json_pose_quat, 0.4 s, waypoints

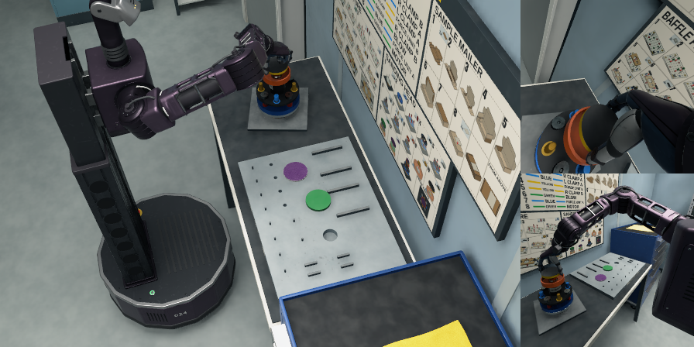R 516 80 208, 0 1 -100, 92 39 0, 70, tips 11 -3 105, 20 80 106, 5 80 105, -8 34 52, -17 33 47. Base. Camera 131 -1399 1577, 12 61 -78, 96 -28 -7
{"arm": {"position": [0.516, 0.080, 0.208], "rotation": [0.002, -0.553, -0.833, -0.002], "gripper": 0.070, "thumb": [0.011, -0.003, 0.105], "index": [0.020, 0.080, 0.106], "middle": [0.005, 0.080, 0.105], "ring": [-0.008, 0.034, 0.052], "little": [-0.017, 0.033, 0.047]}, "base": [0.000, 0.000, 0.000]}

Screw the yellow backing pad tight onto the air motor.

{"arm": {"rotation": [0.000, -0.785, -0.620, 0.001], "gripper": 0.055, "thumb": [0.014, 0.016, 0.106], "index": [0.019, 0.071, 0.107], "middle": [0.005, 0.072, 0.105], "ring": [-0.008, 0.034, 0.050], "little": [-0.017, 0.033, 0.045]}}
